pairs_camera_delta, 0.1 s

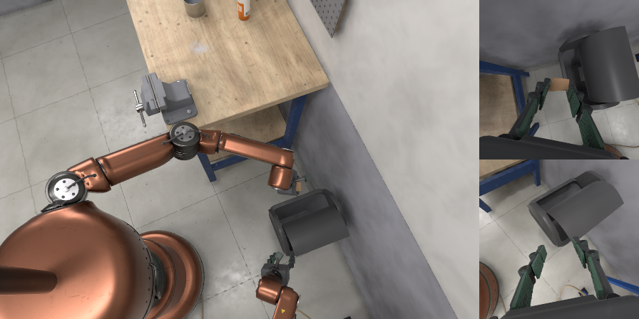R 178 404 1331, 31 -12 94, 95 -4 -32, 60. L 235 110 1353, 36 16 92, -10 99 -14, 40. Camera 2000, -4 -32 -95

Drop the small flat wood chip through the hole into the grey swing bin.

R: position x=+0 y=+0 z=+0 | L: position x=-5 y=+54 z=+56 rotation rx=-0.2 ry=+2.3 rz=-1.8 grip=-9
